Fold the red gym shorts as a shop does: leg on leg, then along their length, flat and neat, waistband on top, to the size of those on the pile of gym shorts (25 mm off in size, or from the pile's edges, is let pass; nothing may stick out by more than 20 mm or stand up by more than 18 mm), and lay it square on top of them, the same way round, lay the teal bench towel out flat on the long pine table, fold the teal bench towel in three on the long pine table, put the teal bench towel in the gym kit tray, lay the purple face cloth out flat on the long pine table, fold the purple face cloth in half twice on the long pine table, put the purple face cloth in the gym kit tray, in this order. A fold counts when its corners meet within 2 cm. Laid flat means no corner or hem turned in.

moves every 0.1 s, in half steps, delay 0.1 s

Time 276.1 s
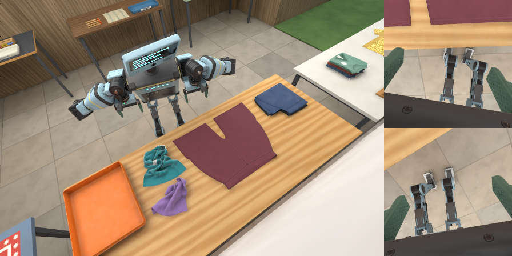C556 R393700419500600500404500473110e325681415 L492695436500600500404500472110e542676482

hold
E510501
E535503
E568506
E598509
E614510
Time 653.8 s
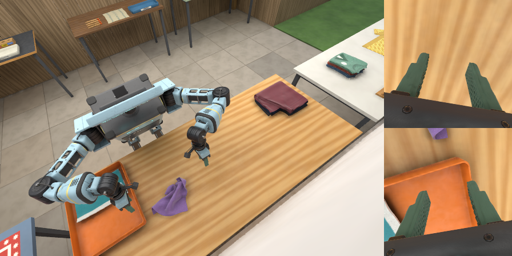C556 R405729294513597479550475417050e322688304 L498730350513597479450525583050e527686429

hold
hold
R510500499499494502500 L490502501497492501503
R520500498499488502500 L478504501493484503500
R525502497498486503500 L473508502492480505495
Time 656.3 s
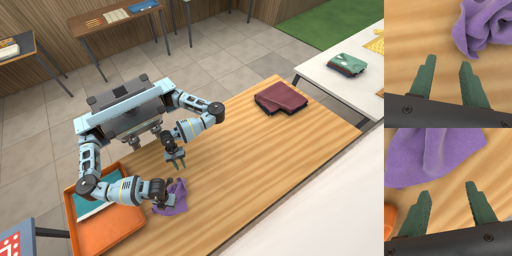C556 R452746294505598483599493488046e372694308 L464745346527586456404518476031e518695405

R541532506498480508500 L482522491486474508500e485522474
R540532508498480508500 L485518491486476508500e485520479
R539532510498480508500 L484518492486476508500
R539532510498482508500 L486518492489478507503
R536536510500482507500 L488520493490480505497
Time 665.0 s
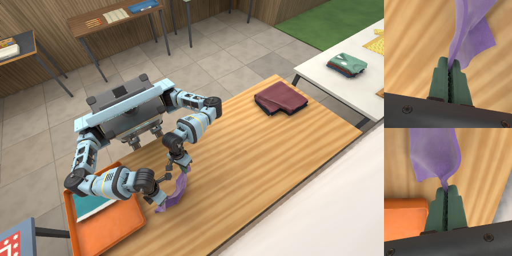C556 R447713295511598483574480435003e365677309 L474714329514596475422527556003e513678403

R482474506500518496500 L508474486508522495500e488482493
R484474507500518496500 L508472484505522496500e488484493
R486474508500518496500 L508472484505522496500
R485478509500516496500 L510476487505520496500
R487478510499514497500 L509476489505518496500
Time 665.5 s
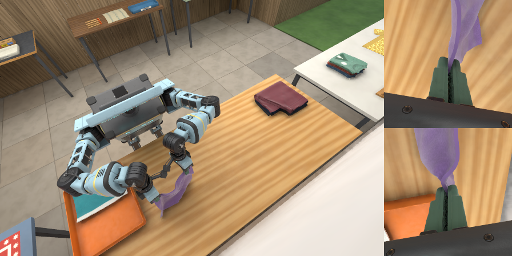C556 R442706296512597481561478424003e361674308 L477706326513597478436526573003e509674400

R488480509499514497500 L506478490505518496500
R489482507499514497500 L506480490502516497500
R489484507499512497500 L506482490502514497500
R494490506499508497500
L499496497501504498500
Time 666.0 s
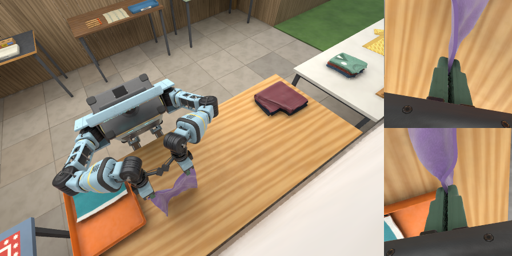C556 R439701299513597479551475418003e359672309 L479701323513597479449525582003e507672399

hold
L500500500500500500500
hold
hold
hold
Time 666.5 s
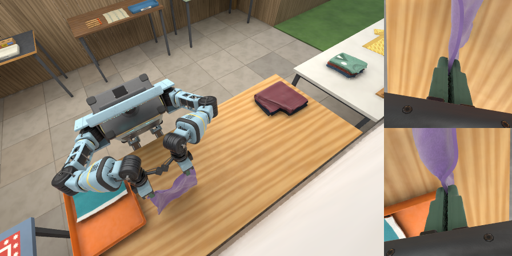C556 R439701299513597479550475417003e359672309 L478701323513597479449525583003e507672399

hold
hold
hold
hold
hold
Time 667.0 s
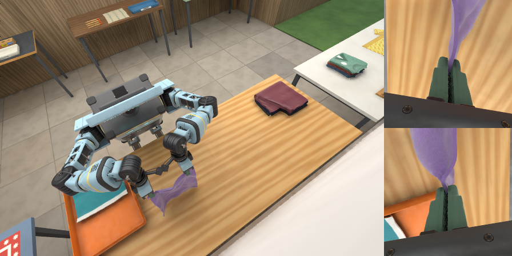C556 R439701299513597479550475417003e359672309 L478701323513597479449525583003e507672399

hold
hold
hold
hold
hold
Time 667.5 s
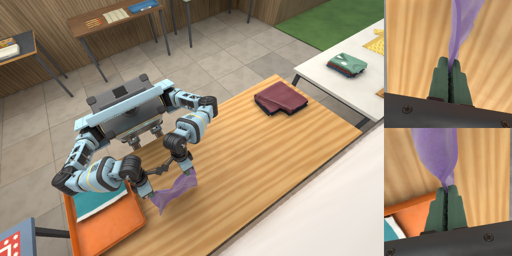C556 R439701299513597479550475417003e359672309 L478701323513597479449525583003e507672399

hold
hold
hold
hold
hold
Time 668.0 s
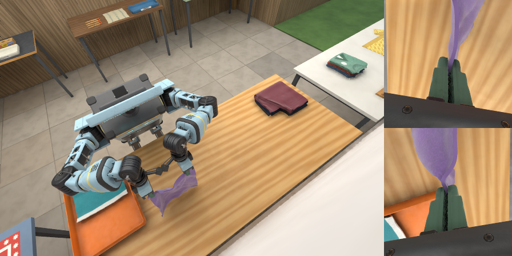C556 R439701299513597479550475417003e359672309 L478701323513597479449525583003e507672399

hold
hold
hold
hold
hold
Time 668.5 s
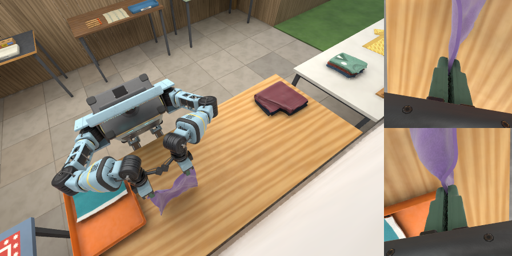C556 R439701299513597479550475417003e359672309 L478701323513597479449525583003e507672399

hold
hold
hold
hold
hold
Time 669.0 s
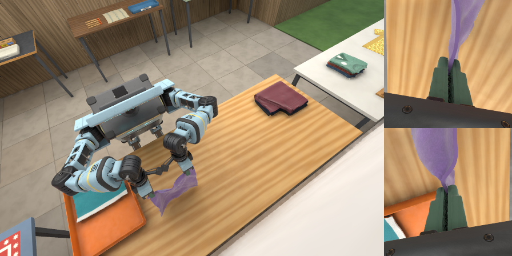C556 R439701299513597479550475417003e359672309 L478701323513597479449525583003e507672399

hold
hold
hold
hold
hold
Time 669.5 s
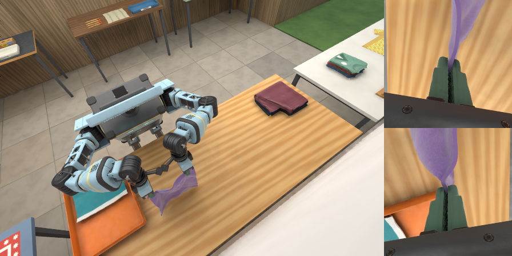C556 R439701299513597479550475417003e359672309 L478701323513597479449525583003e507672399

hold
hold
R507496485 L511496490
R513496475 L520496482
R510508483 L517508487
R501522498e495504497 L507522500
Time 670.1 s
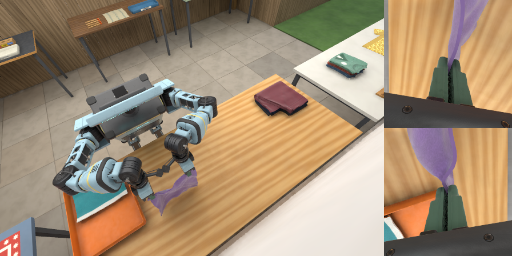C556 R441700296513597479550475417003e361672309 L481701321513597479449525583003e506673398

R492532509 L498532511
R488534516 L492534516
R485534524 L485536524
R480532528 L481534531
R479532530 L481534535e517508518
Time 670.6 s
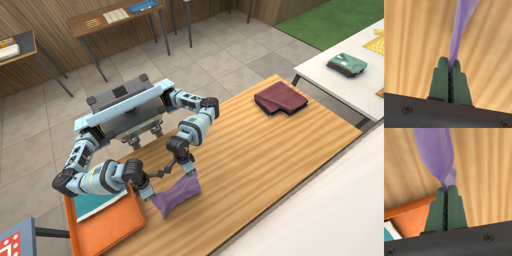C556 R438709300513597479550475417003e356676307 L479709325513597479449525583003e511677401

R479534530 L482532533
R481538531 L480532532
R481540531 L480534532
R482538533 L480536532
R481538535e484512495 L483536532
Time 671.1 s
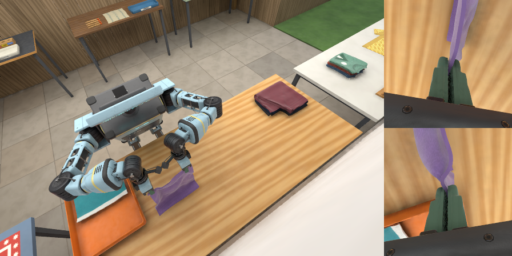C556 R433719308513597479550475417003e351680304 L474718334513597479449525583003e515681405

R481538535e488506497 L480536532502500501500
R481538535 L477538533
R478540531502500501500 L477540533
R477544530 L476542535502500501500
R477540533502500501500 L477540533
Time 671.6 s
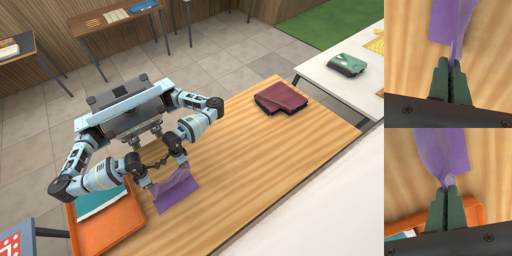C556 R427729317513597479551476417003e348684303 L468729343513597479449524583003e517685407

R478538536502500501500 L480538532503500502500
R480540537503500502500 L482540533
R480540532 L482540533e506510506
R480540532 L481540535502502501500
R477538533502502501500 L479538534
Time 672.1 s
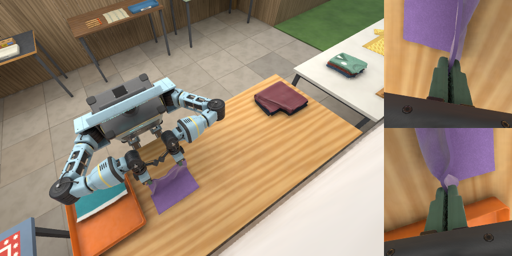C556 R422740326512597480551477417003e346689302 L463740352512597481449523583003e519689408

R479538534 L480538532503500502500
R481538531503500502500 L481538531
R481538531e499514497 L481538531
R482536529e503512499 L479538530502500501500
R482534529 L479536530
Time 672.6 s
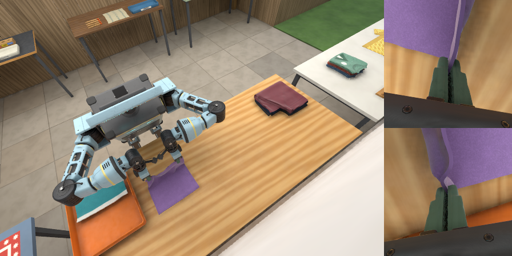C556 R416751335510598482551479417003e346694302 L458750360511598482449521583003e519695407

R483532527503500499500 L480534528
R483534527 L483534527502500501500
R484532526502500501500 L486530527
R485528524502500501500 L487530525502500501500
R485526524503502502500 L485528524503500502500
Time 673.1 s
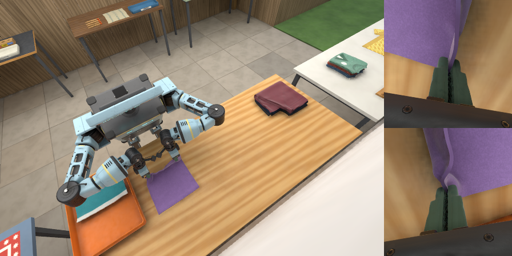C556 R412759342510598483552480417003e348699302 L453759368510598483449519583003e519701406

R486522522 L486526522
R487520520502500501500 L487522520
R493512512 L493514512
L498504503502502501500
hold
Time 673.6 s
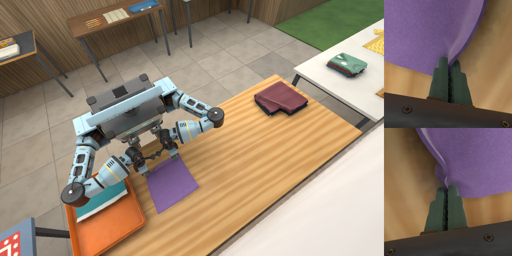C556 R409764347510598485551482416003e349702302 L450764372510598485448518584003e518704405

L501500498500500500500
L500500500
hold
hold
R495504504502500501500 L499504506502500501500
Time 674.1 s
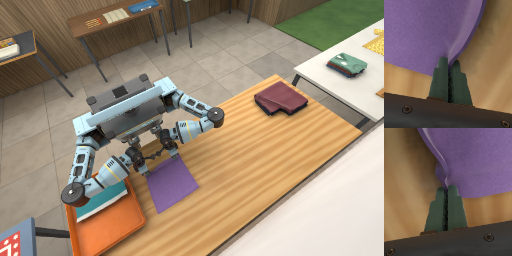C556 R409764347509598485551482416003e349702302 L450764372509598485449518584003e518704405

R491508511502500501515 L494508513
R492508514503500502504 L493508515503500502500
R494506513503500502505 L494506513503500502511
R495504511 L494502510e499496497
R493502512503500502520 L494500510502500501513
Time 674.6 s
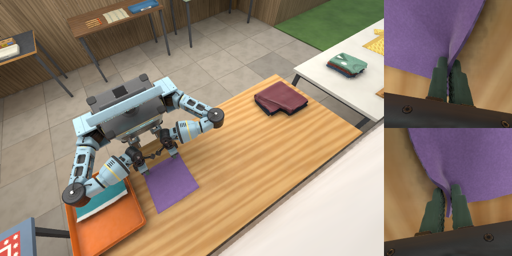C556 R407766349508599487552485416011e349704302 L449766375508599487448515584014e518705405

R491500511 L494500510503500502500
R492500509503500502511 L494500510503500502511
R494502510 L494500510503500502500
R494500510502500501500e503492499 L495498509
R495500509502500501500e503492499 L497498505502500501500
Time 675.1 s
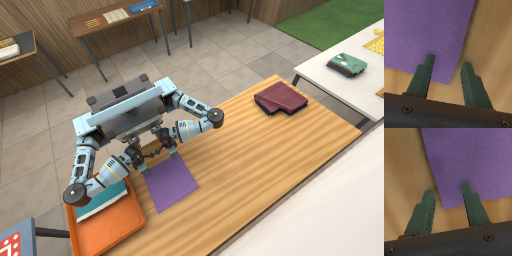C556 R405766352507599489552487416035e350704302 L447766378506599490448512585036e518705405

Re502498501 L499500502
hold
hold
R499488497503500502506 L502486501503500502506
R496472495505500503509 L505472503505500503509
